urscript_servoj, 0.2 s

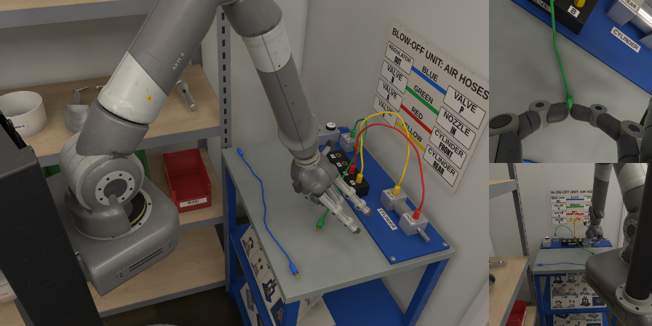R joints 6 33 -9 126 27 2 44, 554 -134 73, 31 -13 -94, 7 -98 16, 1, tips 0 -15 157, 30 119 162, 0 9 159, -30 123 159. Torso joints 855. Base. Camera -124 -590 870, 51 58 -64, 75 -66 1
servoj([0.0966, 0.5737, -0.1505, 2.2053, 0.4773, 0.0376, 0.7705])
rq_move(253)
set_thumb([0.000, -0.015, 0.157])
set_index([0.030, 0.119, 0.162])
set_middle([0.000, 0.009, 0.159])
set_ring([-0.030, 0.123, 0.159])
set_torso([0.855])
set_base([0.000, 0.000, 0.0000])

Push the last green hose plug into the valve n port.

servoj([0.0257, 0.6404, -0.2568, 2.0939, 0.3671, 0.2807, 0.7022])
rq_move(211)
set_thumb([0.000, -0.026, 0.159])
set_index([0.030, 0.123, 0.158])
set_middle([0.000, 0.024, 0.160])
set_ring([-0.030, 0.125, 0.156])
